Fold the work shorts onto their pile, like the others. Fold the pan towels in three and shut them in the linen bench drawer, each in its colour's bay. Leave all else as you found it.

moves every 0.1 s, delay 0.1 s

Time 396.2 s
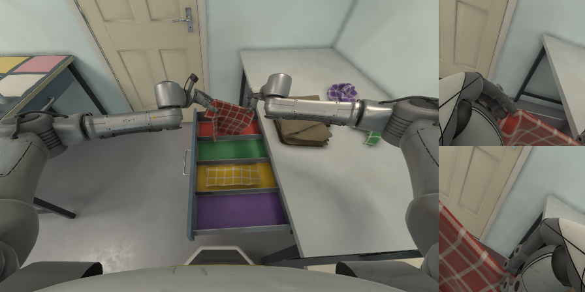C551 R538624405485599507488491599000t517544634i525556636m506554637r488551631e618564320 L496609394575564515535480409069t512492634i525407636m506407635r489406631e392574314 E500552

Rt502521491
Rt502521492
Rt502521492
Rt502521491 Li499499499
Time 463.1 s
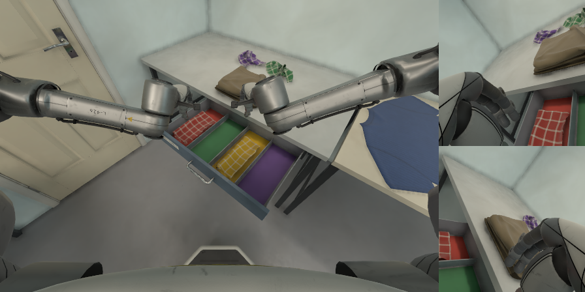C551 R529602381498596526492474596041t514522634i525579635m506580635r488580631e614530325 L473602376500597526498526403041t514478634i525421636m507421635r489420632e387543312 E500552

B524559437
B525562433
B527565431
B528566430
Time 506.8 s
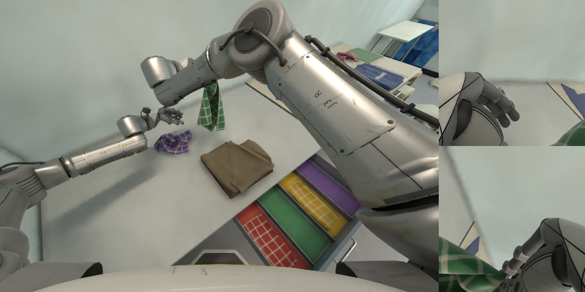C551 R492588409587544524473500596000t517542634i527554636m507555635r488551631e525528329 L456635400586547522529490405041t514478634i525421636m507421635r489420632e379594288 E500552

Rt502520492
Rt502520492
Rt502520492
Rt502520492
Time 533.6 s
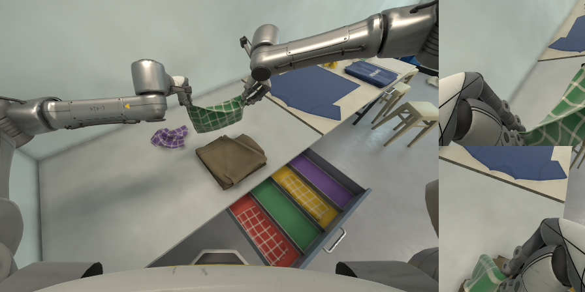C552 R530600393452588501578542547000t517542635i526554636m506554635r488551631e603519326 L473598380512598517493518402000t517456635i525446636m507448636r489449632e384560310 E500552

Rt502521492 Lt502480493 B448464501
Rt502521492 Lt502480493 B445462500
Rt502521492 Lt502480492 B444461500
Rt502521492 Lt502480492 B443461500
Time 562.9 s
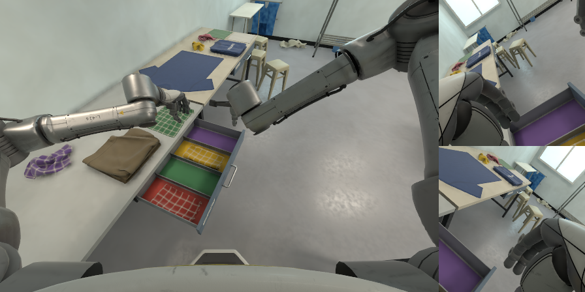C551 R520614379497599511519490598036t514524634i525577635m507577635r489578631e595522331 L465614382509599509466511407036t514476634i525423635m507423635r489422631e380569302 E500552

B523564486
B524565487
B524565487
B523564487
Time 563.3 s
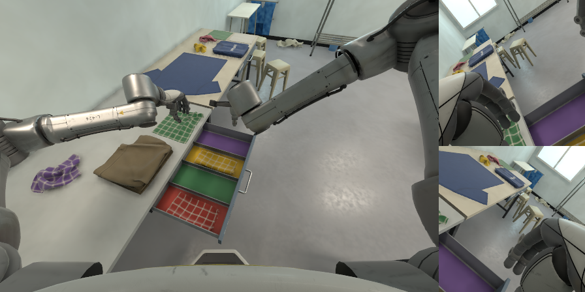C551 R520614379497599511519490598036t514524634i525577635m507577635r489578631e596522331 L465614382509599509466511407036t514476634i525423635m507423635r489422631e381569301 E500552

B522561487
B520557488
B518551489
B516544491
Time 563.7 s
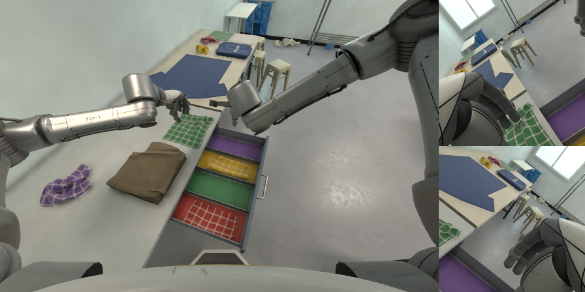C551 R521614379497599511519490598036t514524634i525577635m507577635r489578631e594522331 L465614381510599508466511407036t514476634i525423635m507423635r489422631e379569303 E500552

B513536492
B510528494
B507519496
B503509498
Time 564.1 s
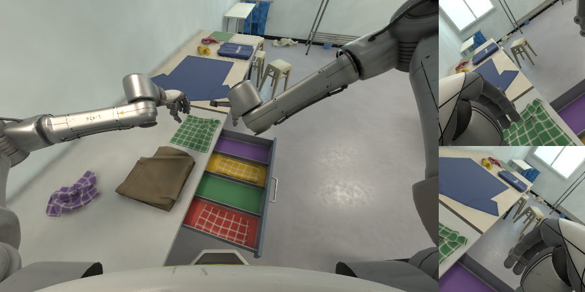C551 R521614379497599511519490598036t514524634i525577635m507577635r489578631e595522331 L466614381510599508466511407036t514476634i525423635m507423635r489422631e380569302 E500552

hold
hold
hold
hold
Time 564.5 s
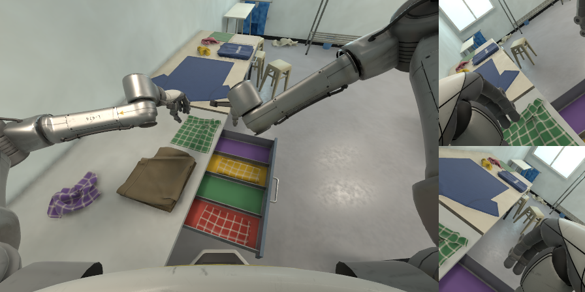C551 R520614379497599511519490598036t514524634i525577635m507577635r489578631e593522332 L465614382509599509466511407036t514476634i525423635m507423635r489422631e377569303 E500552

hold
hold
hold
hold
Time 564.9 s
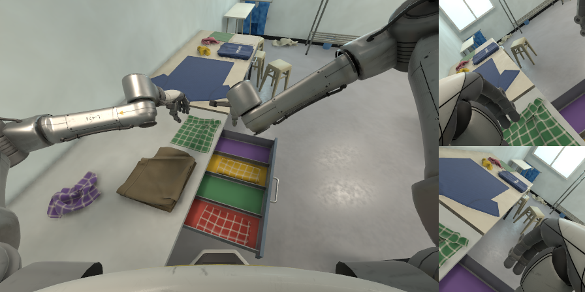C551 R520614379497599511519490598036t514524634i525577635m507577635r489578631e593522331 L465614382510599508466511407036t514476634i525423635m507423635r489422631e378569303 E500552

hold
hold
R500502499 L500502499
R500507499e499509501 L500507499e502508502
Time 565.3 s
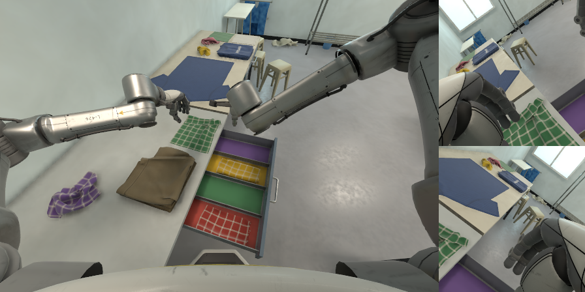C551 R520614379497599511519490598036t514524634i525577635m507577635r489578631e593522332 L465614382509599509466511407036t514476634i525423635m507423635r489422631e377569303 E500552

R501514499e499516500 L501513499e502515502
R501520499e500522500 L501519499e502521502
R501524499e500526501 L501524499e502525501
R501525499e499527502 L501526499e502526501
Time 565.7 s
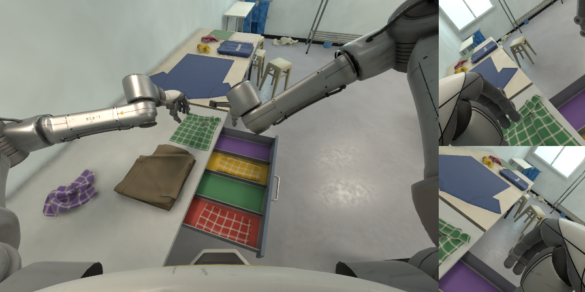C551 R520614379497599511519490598036t514524634i525577635m507577635r489578631e592521332 L465614382509599509466511407036t514476634i525423635m507423635r489422631e378568303 E500552

R501523499e499525501 L501522499e502524501
R501522498e499524501 L501521498e502523501
R501519498e499522501 L501519498e501521501
R501518499e499521500 L501519499e501520501
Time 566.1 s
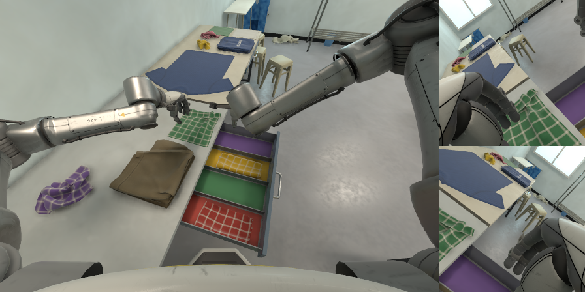C551 R520616379497599511519490598036t514524634i525577635m507577635r489578631e592523332 L465616382509599508466511407036t514476634i525423635m507423635r489422631e378569303 E500552

R501520499e499522500 L500520499e501521502
R501521499e499524501 L500521499e501523501
R501519499e500522500 L501518499e502521502
R501519499e499522500 L501519499e502521502
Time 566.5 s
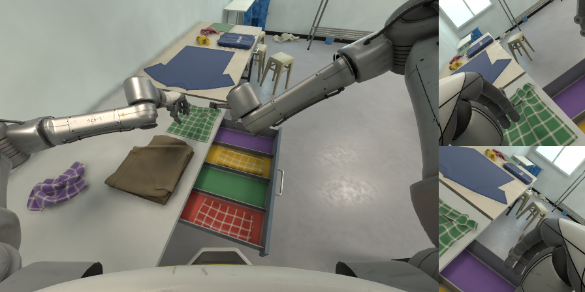C551 R520616379497599511519490598036t514524634i525577635m507577635r489578631e592522332 L465616382510599508466511407036t514476634i525423635m507423635r489422631e378569303 E500552

R501520498e499522500 L501520498e501522502
R500517499e499520500 L500516499e501520502
R500510499e500514500 L500509499e501513502
L501503499
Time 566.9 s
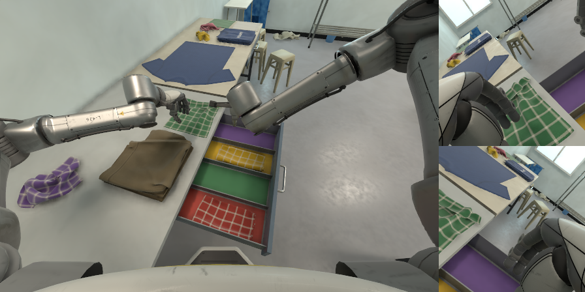C551 R520614379497599511519490598036t514524634i525577635m507577635r489578631e592521332 L465614382509599509466511407036t514476634i525423635m507423635r489422631e378568303 E500552

hold
hold
hold
R500500500 L500500500
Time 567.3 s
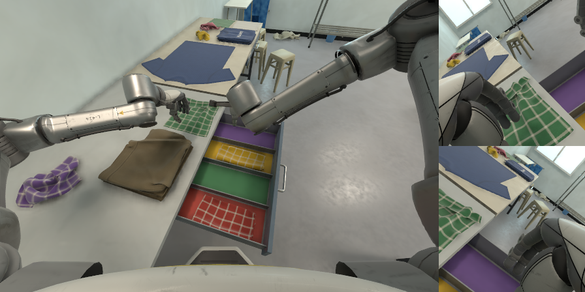C551 R520614379497599511519490598036t514524634i525577635m507577635r489578631e593522332 L465614382509599509466511407036t514476634i525423635m507423635r489422631e378569303 E500552

R497500503 L498499504
R493500507 L496499510
R488500512 L492499517
R484500516 L489501523499501500500
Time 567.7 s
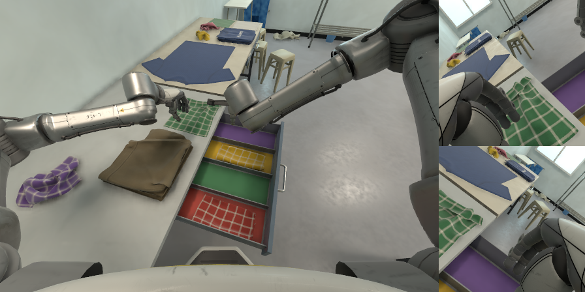C551 R518614381497599511519490598036t514524634i525577635m507577635r489578631e591523333 L463614385509599508466511407036t514476634i525423635m507423635r489422631e378568304 E500552

R480501519499501500500 L487502527
R479503521e473508508 L485503529
R479503522500501501500e473508507 L485504529500501501500
R479503521e475509506 L487505529
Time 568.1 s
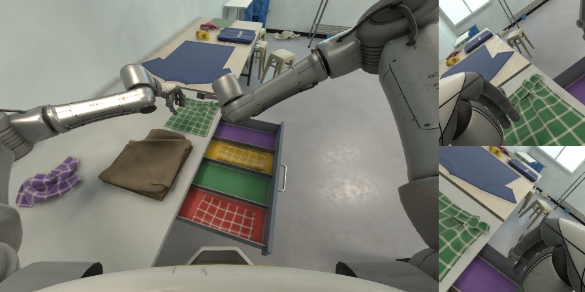C551 R509615390497600509520491598036t514524634i525577635m507577635r489578631e582525335 L457616397510599507464510407036t514476634i525423635m507423635r489422631e380566306 E500552

R480504520 L489505528500501500500
R482506519500501500500 L488506525
R483507518 L489507523
R484508516 L490508522500501501500
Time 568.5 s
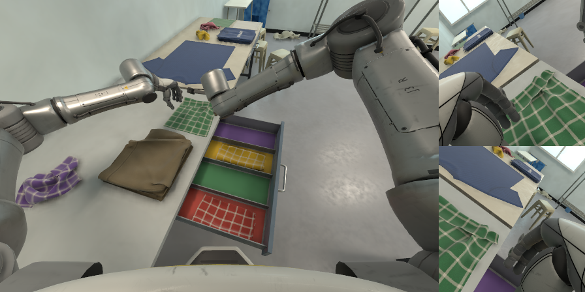C551 R500618399497600508521492597036t514524634i525577635m507577635r489578631e571529337 L452618409510599506463509408036t514476634i525423635m507423635r489422631e384565310 E500552

R485509515500500501500 L491509521
R485509514500501501500 L493508520
R487509513e478514501 L494510517500500500500
R488510513 L494511515500501500500
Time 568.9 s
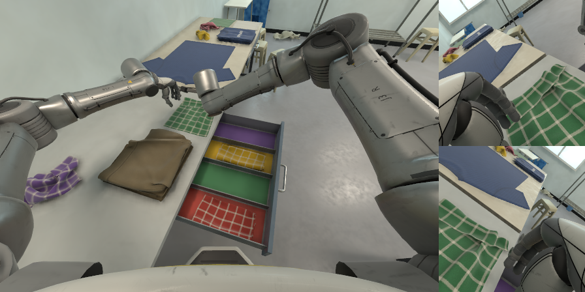C551 R492623406497600507522493597036t514524634i525577635m507577635r489578631e560536338 L447624419509599504461507408036t514476634i525423635m507423635r489422631e391566315 E500552

R488512512500500501500 L495513514500501501500
R489516510499500501500 L496515513499500502500
R491521509499500501500 L498519512498500502500
R492525509498500501500 L498523511
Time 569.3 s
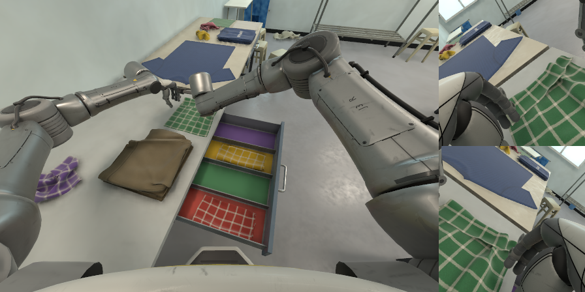C551 R488629411496600506522495597036t514524634i525577635m507577635r489578631e554541338 L445630424508600502461505408036t514476634i525423635m507423635r489422631e396568319 E500552

R493525507 L499524508499500501500
R494522505499500501500e481524496 L499522506499499501500
R497517502 L500517503499499501500
R499511501 L501511500
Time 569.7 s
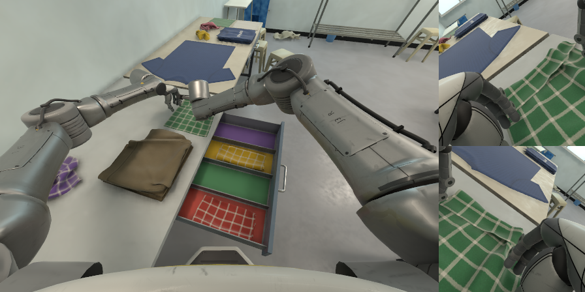C551 R484639414495600502522499597036t514524634i525577635m507577635r489578631e547551337 L444640428508600500461503408036t514476634i525423635m507423635r489422631e405572322 E500552

R500506500 L501505499500500501500
hold
hold
hold
hold
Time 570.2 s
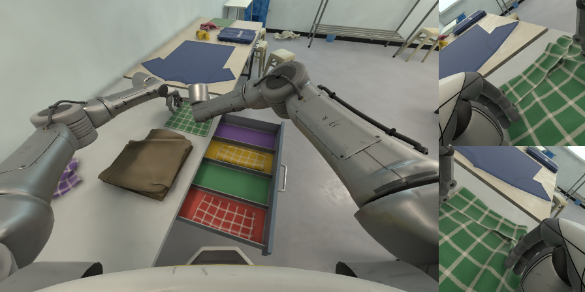C551 R484642415495600503522498597036t514524634i525577635m507577635r489578631e545555336 L444643429507600499461502408036t514476634i525423635m507423635r489422631e407574323 E500552

hold
R502498498 L500497498
Le504497503
hold
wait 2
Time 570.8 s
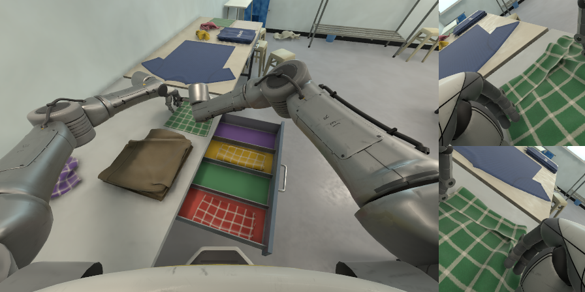C551 R484641414495600503522498597036t514524634i525577635m507577635r489578631e546554336 L444642429507600499461502408036t514476634i525423635m507423635r489422631e407572323 E500552

R501500498 L501500497
R501502498 L501501497
R502503498 L501502497
R502504498 L502503496
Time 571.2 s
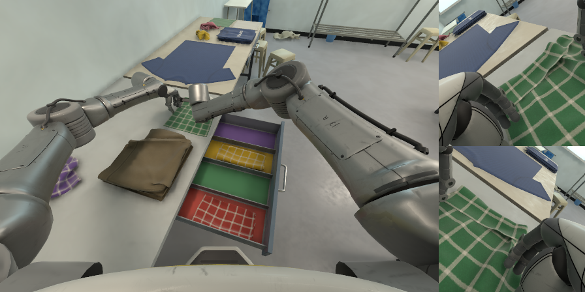C551 R484642414495600503522498597036t514524634i525577635m507577635r489578631e545555336 L443643428507600499461502408036t514476634i525423635m507423635r489422631e407573323 E500552

R502505498500501500500 L502504496
R502506498 L502505496
R502506497 L502505496
R502505497 L501504497
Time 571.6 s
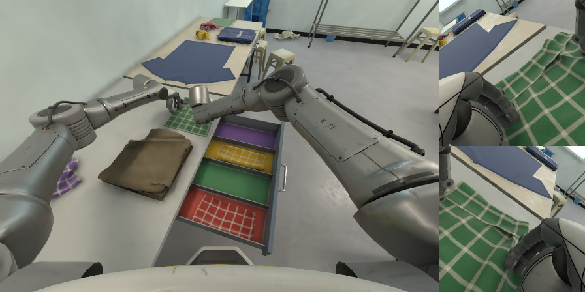C551 R484645414495600503523498597036t514524634i525577635m507577635r489578631e545557336 L444645428507600499461502408036t514476634i525423635m507423635r489422631e407574323 E500552

R502503498 L501502497
R502502499 L501501497
hold
hold
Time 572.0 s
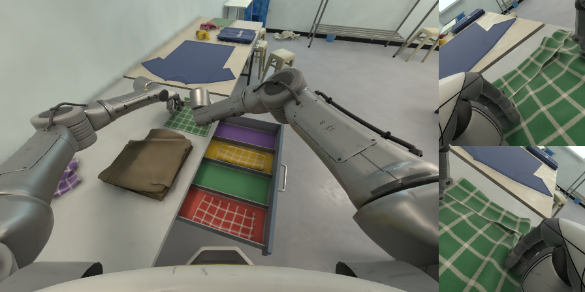C551 R485647414495600503523498597036t514524634i525577635m507577635r489578631e545558336 L444647427507600499461502408036t514476634i525423635m507423635r489422631e407575322 E500552

hold
R501499498 L501499498
R501500498 L502500498
R501501499 L502501498
R501502499 L501501498
R501502498 L501501498
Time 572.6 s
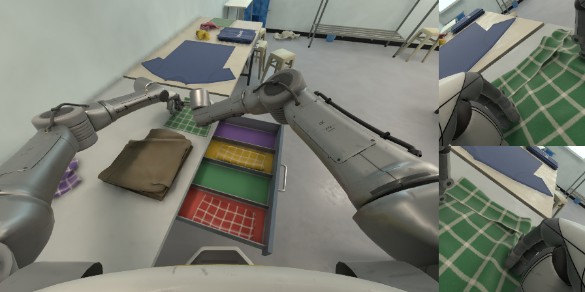C551 R485647414495600503523498597036t514524634i525577635m507577635r489578631e545559336 L444648427507600499461502408036t514476634i525423635m507423635r489422631e407575322 E500552

R501502498 L501501498
L501502498
hold
R501503499
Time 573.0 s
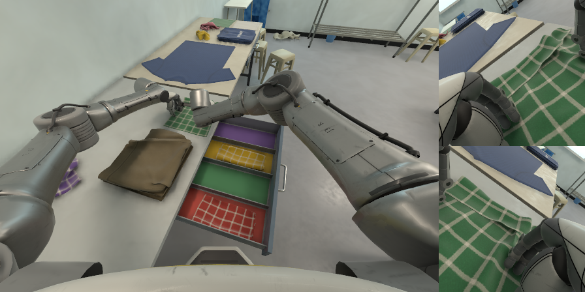C551 R484648414495600503523498597036t514525634i525577635m507577635r489578631e544560336 L444648428507600499461502408036t514476634i525423635m507423635r489422631e408576323 E500552

Rm499501500
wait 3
Rt500503500i500497500m500497500r500497500 Lt501495500i500503500m500503500r500503500
R501502498t501504500i500496500m500496500r500495500 Lt501494500i500504500m500505500r500505500
Ri500495500m500496500r500495500 Li500504500r500505500
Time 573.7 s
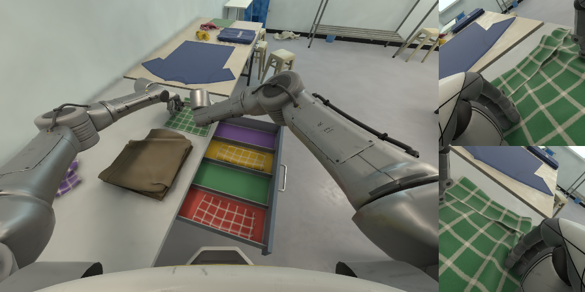C551 R484648415495600503523498597034t514525634i525575635m506576635r489576631e544560336 L444648428507600499461502408033t514474634i525425635m507425635r489424631e408576323 E500552

Rt501504500i500495500m500496500r500495500 Lt501495500i500504500m500505500r500505500
Ri500495500m501496500r500495500 Lt501496500i500504500m500505500r500505500
Rt501504500i500495500m501496500r500495500 Lt501496500i500504500m500505500r500505500
Ri500495500m500496500r500495500 Lt501496500i500505500m500505500r500505500
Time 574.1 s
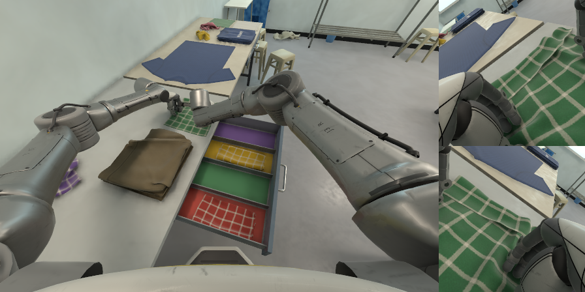C551 R484648414495600503523498597026t515528634i525570635m506571635r489570631e544560336 L444648428507600499461502408023t515469634i525429635m507430635r489430631e408576323 E500552

Rt501504500i500495500m500496500r500495500 Lt501496500i500505500m500505500r500505500
Rt501504500i500495500m500496500r500495500 Lt501496500i500505500m500505500r500505500
Rt501504500i500495500m500496500r500495500 Lt501496500i500505500m500504500r500505500
Rt501504500i500495500m500496500r500495500 Lt501496500i500505500m500504500r500505500
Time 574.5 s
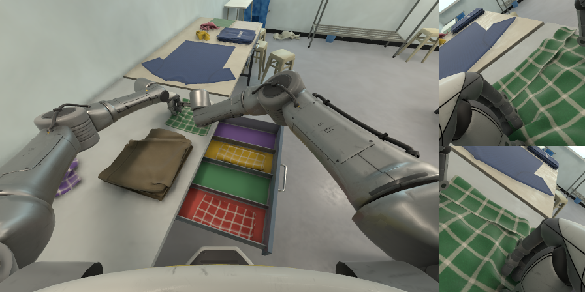C551 R484648414495600503523498597017t515532634i525564636m507566635r489564631e544560336 L444648428507600499461502408013t516465634i525435635m507437635r489436631e408576323 E500552

Rt501504500i500495500m500496500r500495500 Lt501496500i500505500m500504500r500505500
Rt501504501i500494500m500496501r500495500 L501502498t501496500i500505500m500504500r500505500
Rt501504500i500494499m500496500r500495500 Lt501495500i500505500m500504500r500505500
Rt501505500i500494499m500495500r500495500 Lt501495500i500506500m500505500r500505500
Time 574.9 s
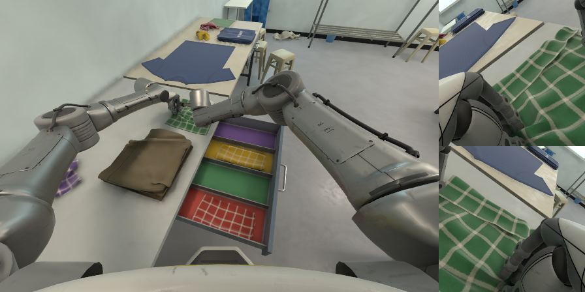C551 R484648414495600503523498597008t516536634i525558636m507561635r489558631e544560336 L444648428507600499461502408004t517461635i525441636m507441635r489443631e408576323 E500552

R502502499t501506500i500496499m500495500r500495500 Lt501494500i500506499m500505500r500505500
Rt501506500m500495500 Lt501494498i499503498m500502499
Rt500501499m500495500 Lt502486495i498508497m499503498
Rt501506498i499498499m500498499 Lt503479492i497512496m499506497
